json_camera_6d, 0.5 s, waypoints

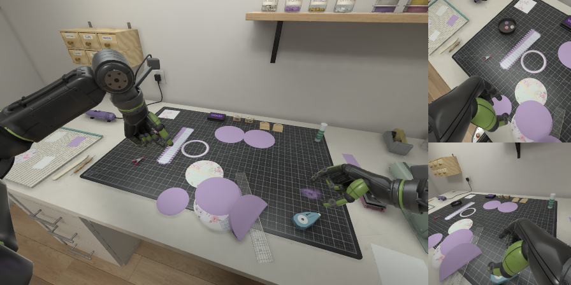R 275 124 459, -71 50 50, 8 -64 76, 37, tips 15 11 125, 15 83 126, 6 43 74, -10 40 66, -21 39 60. L -140 1 505, 59 69 42, 66 -11 -74, 17, tips 15 -24 124, 15 -70 125, 7 -43 74, -10 -40 66, -21 -39 59. Camera 514, 0 -80 -61
{"right": {"position": [0.275, 0.124, 0.459], "rotation": [-0.700, -0.577, -0.420, 0.076, -0.645, 0.760], "gripper": 0.037, "thumb": [0.015, 0.011, 0.125], "index": [0.015, 0.083, 0.126], "middle": [0.006, 0.043, 0.074], "ring": [-0.010, 0.040, 0.066], "little": [-0.021, 0.039, 0.060]}, "left": {"position": [-0.140, 0.001, 0.505], "rotation": [0.467, -0.710, 0.527, 0.663, -0.113, -0.740], "gripper": 0.017, "thumb": [0.015, -0.024, 0.124], "index": [0.015, -0.070, 0.125], "middle": [0.007, -0.043, 0.074], "ring": [-0.010, -0.040, 0.066], "little": [-0.021, -0.039, 0.059]}}

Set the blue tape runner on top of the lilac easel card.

{"right": {"position": [0.287, 0.188, 0.502], "rotation": [-0.862, -0.142, -0.487, -0.331, -0.569, 0.753], "gripper": 0.037, "thumb": [0.015, 0.011, 0.125], "index": [0.015, 0.082, 0.126], "middle": [0.006, 0.043, 0.075], "ring": [-0.010, 0.040, 0.066], "little": [-0.021, 0.039, 0.060]}, "left": {"position": [-0.140, 0.001, 0.506], "rotation": [0.466, -0.711, 0.527, 0.665, -0.112, -0.739], "gripper": 0.017, "thumb": [0.015, -0.024, 0.124], "index": [0.015, -0.069, 0.125], "middle": [0.007, -0.043, 0.074], "ring": [-0.010, -0.040, 0.066], "little": [-0.021, -0.039, 0.059]}}
